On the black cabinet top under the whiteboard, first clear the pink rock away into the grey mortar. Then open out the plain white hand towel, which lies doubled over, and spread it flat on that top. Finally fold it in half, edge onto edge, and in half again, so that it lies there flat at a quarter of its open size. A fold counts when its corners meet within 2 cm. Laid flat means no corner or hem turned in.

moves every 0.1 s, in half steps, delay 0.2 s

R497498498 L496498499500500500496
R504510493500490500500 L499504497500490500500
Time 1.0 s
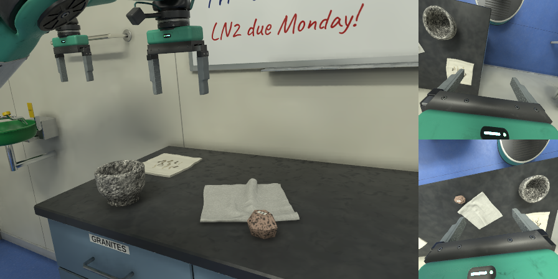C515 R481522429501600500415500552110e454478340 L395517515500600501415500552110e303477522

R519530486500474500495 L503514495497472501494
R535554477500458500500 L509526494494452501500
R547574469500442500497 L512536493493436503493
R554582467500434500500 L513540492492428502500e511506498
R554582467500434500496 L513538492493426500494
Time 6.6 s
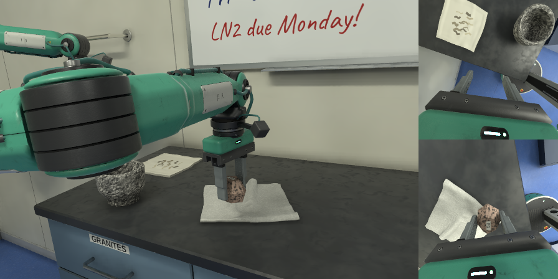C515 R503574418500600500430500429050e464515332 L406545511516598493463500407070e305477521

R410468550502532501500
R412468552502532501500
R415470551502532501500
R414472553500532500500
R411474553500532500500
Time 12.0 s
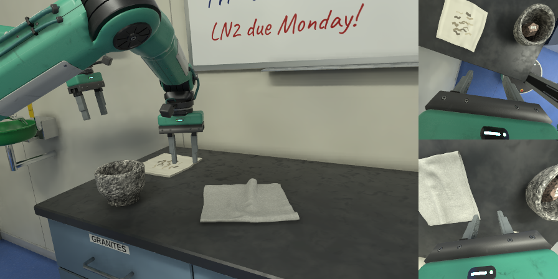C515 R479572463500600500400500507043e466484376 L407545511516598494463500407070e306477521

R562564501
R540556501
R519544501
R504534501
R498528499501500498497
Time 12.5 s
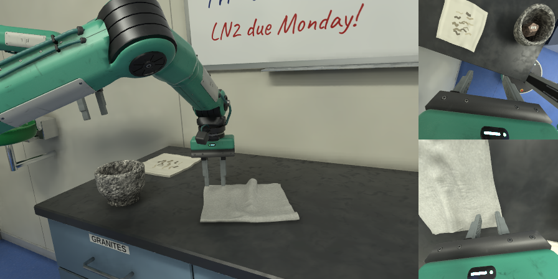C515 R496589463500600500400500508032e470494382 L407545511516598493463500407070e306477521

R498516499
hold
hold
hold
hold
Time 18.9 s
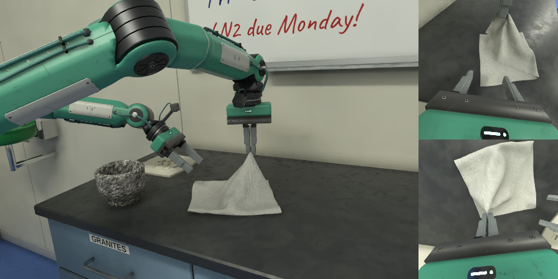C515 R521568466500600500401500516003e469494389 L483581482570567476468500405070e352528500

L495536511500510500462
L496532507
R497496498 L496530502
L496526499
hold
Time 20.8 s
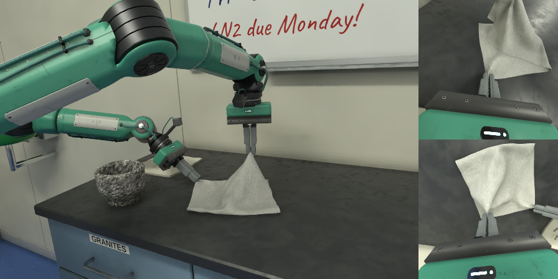C515 R521568466500600500401500516003e470494389 L483592484569567472462500408002e353539497

R535532427500506500500 L493474503
R538534419500506500500 L492474504
R538534419500506500500 L491478506
R539530418498506499500 L493484507500502500500
R539528418498506499500 L493488507
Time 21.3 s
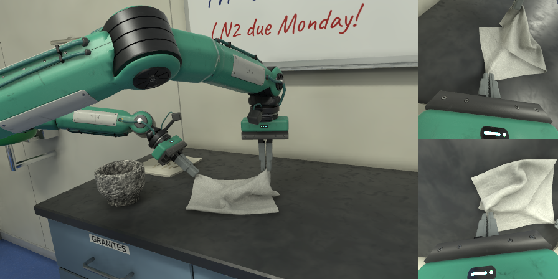C515 R529577450500600500402500521003e472499379 L482588486569567472462500407002e352536499

R540526416 L491492506501500503500
R540524416500504500500 L492496504
R540522416500506500500 L494498506502500501500
R538520419 L494500506503500502500
R529514435499502497500 L492498504
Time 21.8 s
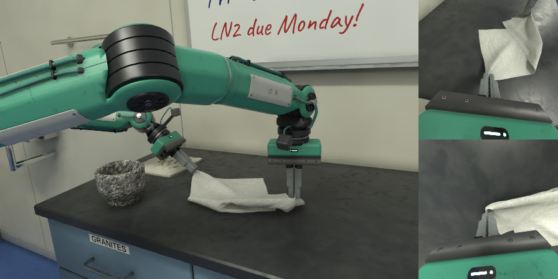C515 R542585427500600500403500526003e473506367 L481586488567568472462500408002e351534500

R519508455499504497500 L494498501
R507502478 L494498501499500502500
R500498493
hold
hold
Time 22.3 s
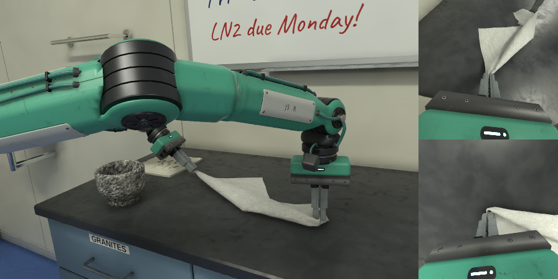C515 R549590412500600500404500529003e473510362 L480586489566570472462500408002e351534500

hold
hold
hold
R496496499
hold
hold
R496496499500500500521
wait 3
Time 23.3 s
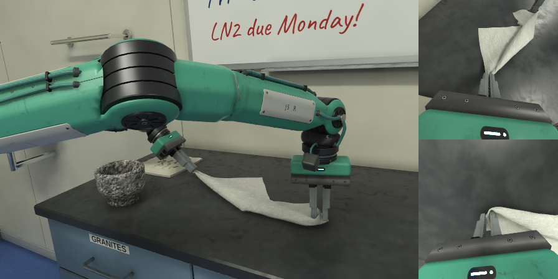C515 R549590412500600500404500529021e473510362 L480586489566570472462500408002e351534500

R496492499
R493474503
R492454509500494500513
R493454522500470500500
R492464533500444500526
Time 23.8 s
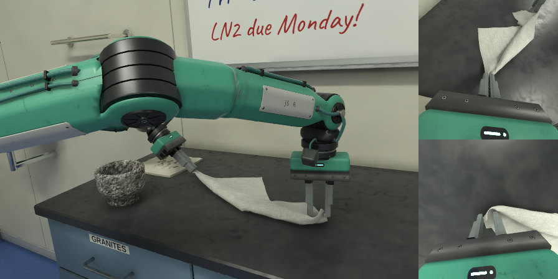C515 R549586413500600500404500528024e473509361 L480586489566570472462500408002e351534500

R492474540500430500500
R491478542500426500514
R491480542502426501500
R491480542502426501514
R491480542500426500500
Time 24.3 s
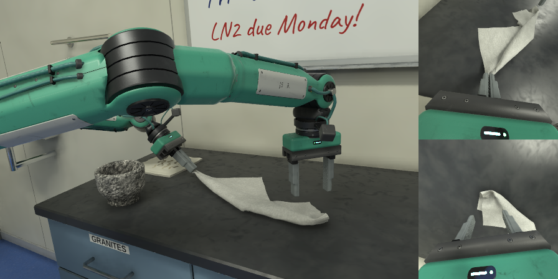C515 R548578423500600500404500471065e473506366 L480586489566570472462499408002e351534500

R492482543500426500514e497488551
R492482543500426500500e497488554
R492478540501428498507e500496543
R492482533502440501500
R494488523500456500500
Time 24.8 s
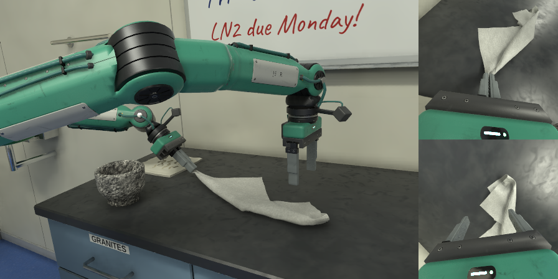C515 R546574435500600500447500415100e473504377 L480586489566570472462500408002e351534500

R495494511501476498500
hold
hold
R497496498
hold
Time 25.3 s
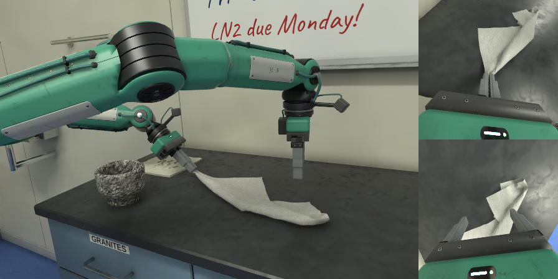C515 R546572439500600500472500404100e473503380 L480586489566570472462500408002e351534500

hold
R499504497498494496492
R502510497497486493476
R506518494497480491500
R507524493499474487482
R509528494500470486500e502504494
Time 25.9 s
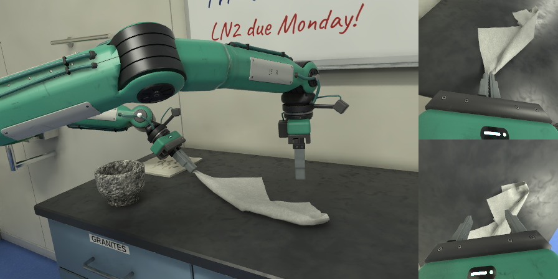C515 R547574439503600499479500402076e473504380 L480586489566570472462500408002e351534500

R509528494498470484484
R509528494498470484500
R509528494501470484486
R509526494503472485500
R507524497503474488497
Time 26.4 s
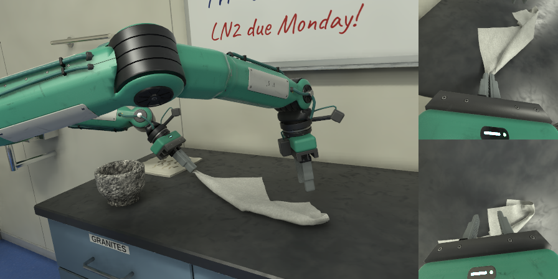C515 R550583438517598501507500400033e473505376 L480586489566570472462500408002e351534500

R504522498501484491500
R501522498501492496500e502508511
R498524499e501502520
R497522501e501506520
R496512499e503510514
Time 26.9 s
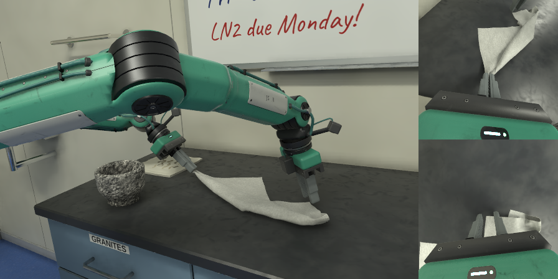C515 R552591437525597506524500403026e474507372 L480586489566570472462500408002e351534500

Re500506507
R498504496500500500474
hold
hold
hold
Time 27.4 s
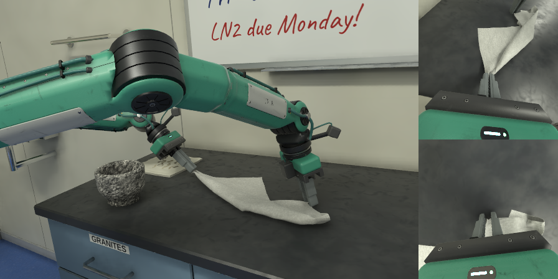C515 R552593437525597506524500403004e474507374 L480586489566570472462500408002e351534500

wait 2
R500480490501506498500 L496480492502500501500
R503454481501510498500 L493458486502498501500e501464503
R506422473501514498500 L489436481502496504500e500444500
R507402464501518496500 L485422475501496506500e502440497
R505396457501520496500 L482418469502498504500e499432494
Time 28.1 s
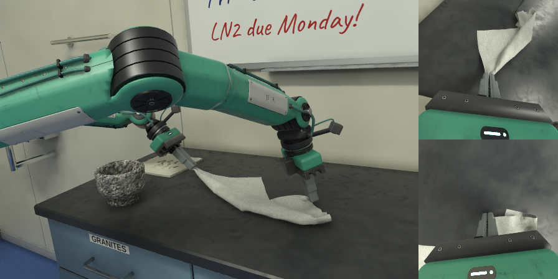C515 R553588435526596506520500402002e473505371 L480583488566570473462500407002e351530501

R502404451501520496500 L480422462504496505500e497436493
R494408445501516496500 L475422452503496507500e494432491
R484416434498514496500 L467428442501498506500
R474426424499512497500 L458434430501498506500
R466436419498510499500 L452440421501498506500
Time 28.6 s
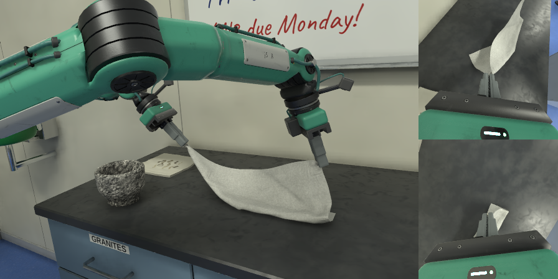C515 R555562423530595502503501400002e469497358 L476561478563574478466500406002e349509501

R461446415498508499500 L451448416501500506500
R458450416498506499500e484570417 L450452418503500507500
R458452416498506499500e492614429 L450452418
R459454414498506499500e499632456 L448452416501498506500
R459452414498506499500e501636484 L447454418501498506500
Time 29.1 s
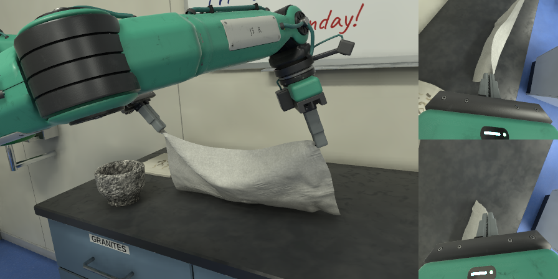C515 R546545400533594499494501400002e464505334 L464546457560578480468500405002e343487497

R460454420498508499500e502612504 L450456420501500506500e487444455
R468468440e499560504 L463466441502500504500e494466469
R478476458497504501500e494516494 L474476463e501490491
R484484467497504501500e491496482 L481486475499500502500e504502498
R489488481e493490486 L488488485e504504498
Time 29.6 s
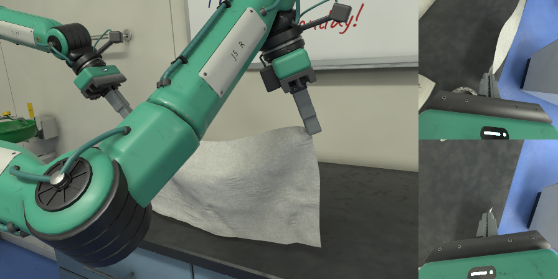C515 R537534379534594497489501401002e464537330 L452534436557581482469501405002e339470486

Re497494493 Le506506499
hold
hold
hold
hold
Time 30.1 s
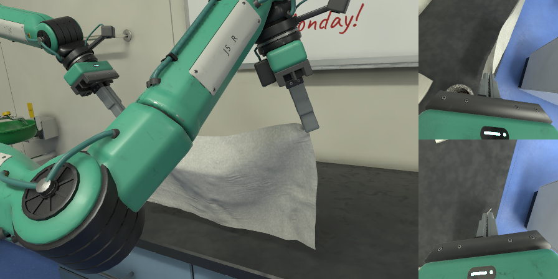C515 R535532375533594496487500401002e462537327 L449532432556581482469500405002e338470487

hold
hold
R498498499
hold
hold
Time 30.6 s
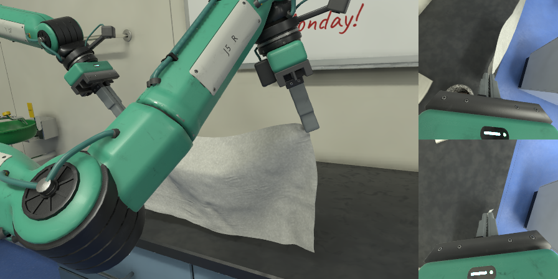C515 R535532375533594496487500401002e462537327 L449532432556581482469500405002e338470487

hold
hold
hold
hold
hold
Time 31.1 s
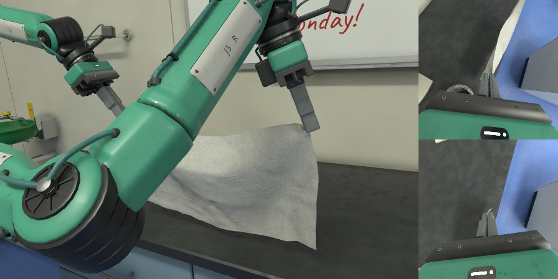C515 R535532375533594496487500401002e462537327 L449532432556581482469500405002e338470487

hold
hold
hold
hold
hold
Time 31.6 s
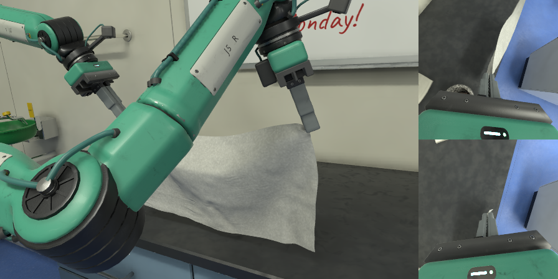C515 R535532375533594496487500401002e462537327 L449532432556581482469500405002e338470487

hold
hold
hold
hold
hold
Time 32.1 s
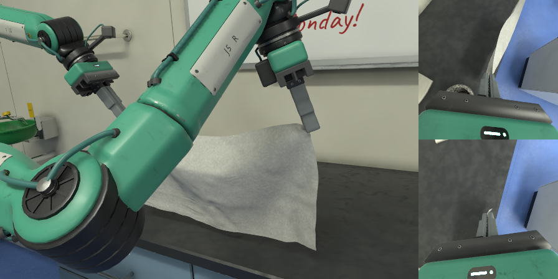C515 R535532375533594496487500401002e462537327 L449532432556581482469500405002e338470487

hold
hold
hold
hold
hold
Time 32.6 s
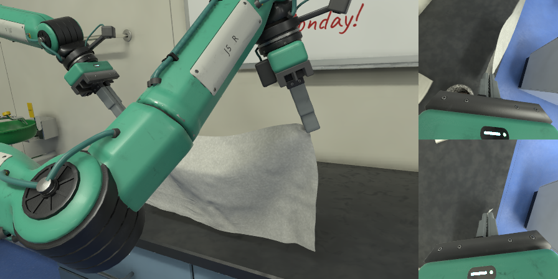C515 R535532375533594496487500401002e462537327 L449532432556581482469500405002e338470487

hold
hold
hold
hold
hold
hold
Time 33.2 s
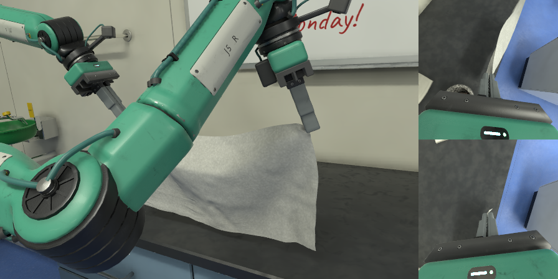C515 R535532375533594496487500401002e462537327 L449532432556581482469500405002e338470487

hold
hold
hold
R505512513 L504512515
R517528528 L514528533499500497500
R530544545499502497500 L526546554498502496500
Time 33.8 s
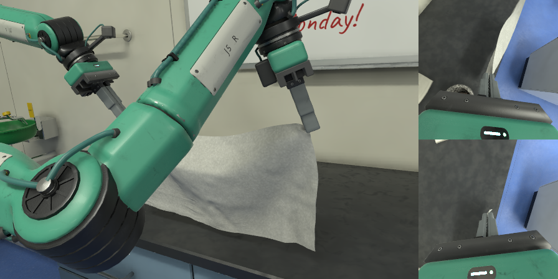C515 R535532375533594496487500401002e462537327 L449532432556581482469500405002e338470487

R537554556 L533556568499502497500
R537558563 L538558572499504494500
R536556565501500498500 L538556572498504492500
R536554565e515414542 L537554573497504493500
R537554566502502497500 L539554575499504494500
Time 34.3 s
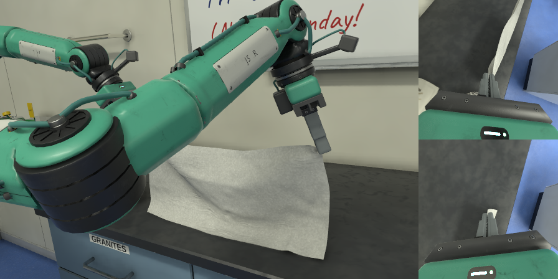C515 R545547390534594495486499401002e464526329 L459547449558579479467500406002e342483495

R536554568 L540554573499504494500
R536554568501500496500 L539556570500504493500
R534556567 L538558569498504492500
R532556560501502498500 L536558565497504493500
R527556552501502498500 L530558556497504493500
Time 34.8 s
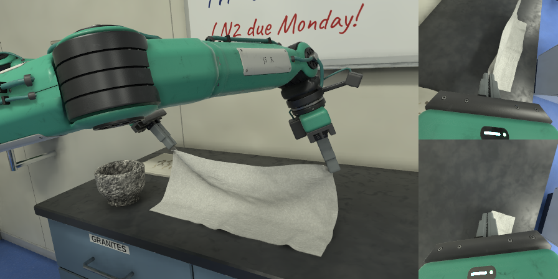C515 R556563409536593494485499401002e468506345 L470563470561575475463500407002e346506503

R523558545501500496500 L525556546498504492500
R517558538501500496500 L520556538497504491500
R514554533 L516554533496504492500
R512548525501502498500 L513550528499504494500
R508542517e507514553 L508544520499502497500
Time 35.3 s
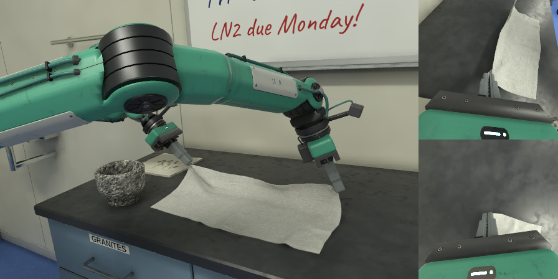C515 R564580422538592494484500401002e473505366 L479580484565570470458500409002e350528503

R504536512 L504536512
R503528509 L500530510
R499516504 L499518504501500498500
hold
hold
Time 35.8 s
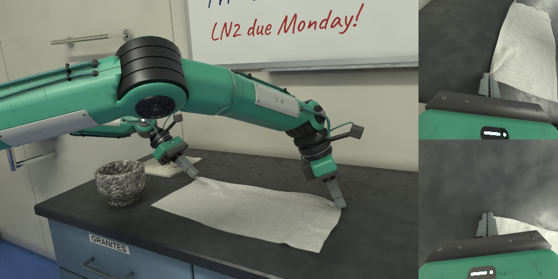C515 R566591427538592494483500401002e474509376 L481591489566568468457500410002e353540497

hold
hold
hold
L496496499
L496494499
hold
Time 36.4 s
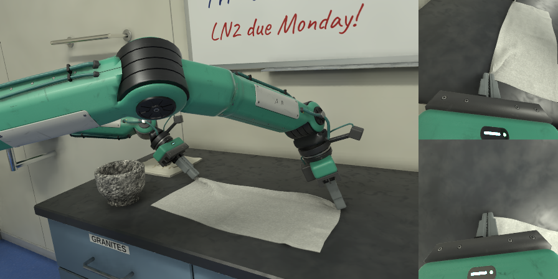C515 R566591427538592494483500401002e474509377 L482592489566568469457500410002e353541497

hold
hold
R497496498498500499521 L496498499500500500520
hold
L495496497
L495496497
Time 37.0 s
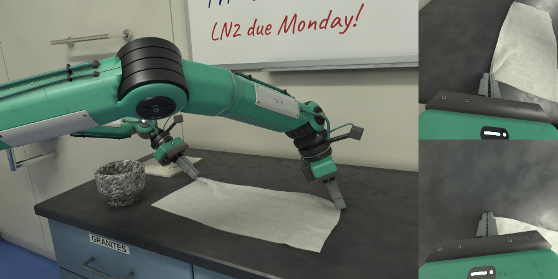C515 R566591427538592494483500401002e474509377 L482591489566568469457500410002e353541496

R496490499 L496490499
R497476501 L494476501
R496460499500502500534 L494462501500500500532
R491448499501506498500 L494452501
R491448499501508498540 L496452499500500500540
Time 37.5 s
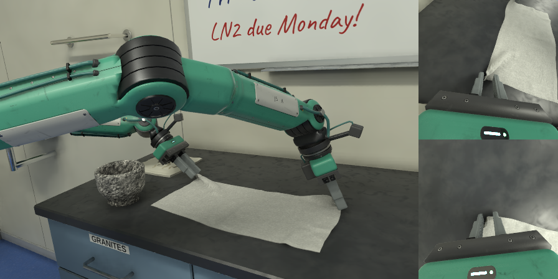C515 R566589427538592493483500401023e474508377 L482589489566568469457500410022e353539497

R491458499500510500528 L497462498500500500529
R494474498 L498478499
R496488499 L498490499
hold
hold
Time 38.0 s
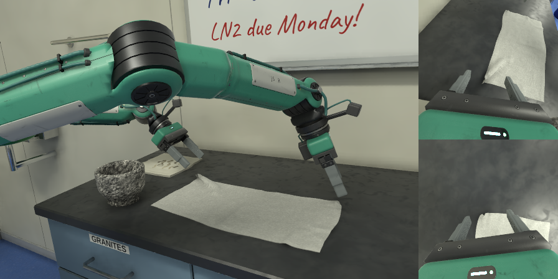C515 R565579427538592491477500403084e473504375 L482580490566569469457500410080e353534498

hold
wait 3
L494498498
hold
hold
hold
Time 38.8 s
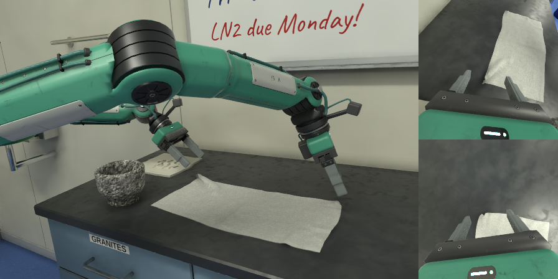C515 R565578427538592491477500403084e473503375 L482579490566569469457500410080e353533498

R501508503500494500480 L498508499499500497481
R505520511501486498460 L500518500499498497460
R510532517499478497460 L502528501499496497460
R511536519499474497469 L502532501499496497463
R505534513499480497500e504522522 L500534500
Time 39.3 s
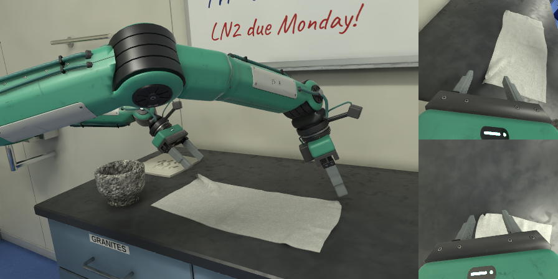C515 R566580428538592492480500402064e474505376 L482581490566568469457500410070e353535498

R500528507501488498500e501508527 L497528501500498500500
R498524503e499502533 L494526498e502534482
R497520501e499500538 L493524500e502540482
R497512498e499502526 L493514500
hold
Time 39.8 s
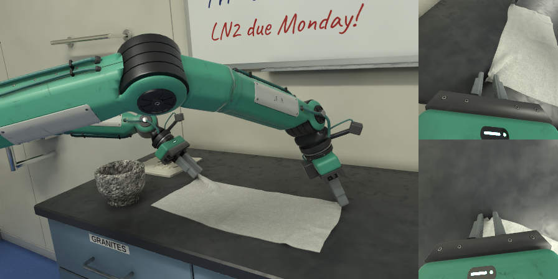C515 R568590431540591499497500400022e474508381 L483590490568567470460500409022e353542496

R498504496500500500490 L497504498500500500478
R497504498499500502490
R497504498499500502490
R498504499500500500494
R497504498500500500494
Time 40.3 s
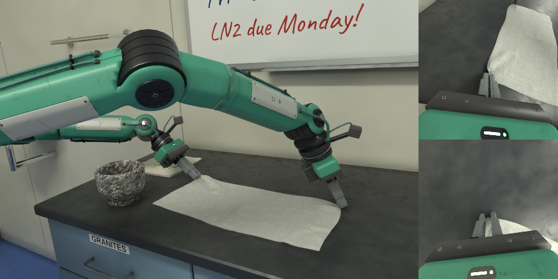C515 R568592432541591499497500400012e474507384 L483592490568566470460500408002e353545495

R497504498
hold
hold
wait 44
R497484501 L498484503502498501500
R496462502500502500500 L500462507
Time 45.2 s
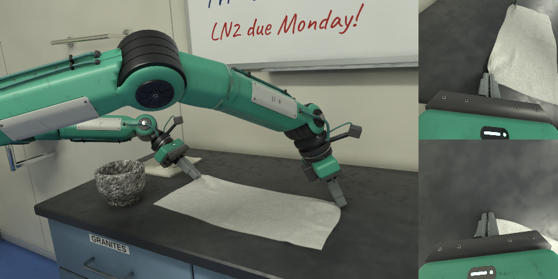C515 R568592432541591499498500400004e474507384 L483592490568566469460500409002e353545495

R493430503500504500495 L499430509501498498500
R489408502 L494410508499498497500
R488400504499502497500 L494402513498498496500
R491406506499504497500e488464507 L495404514498496496500
R493406507e487464513 L499404516499496497500
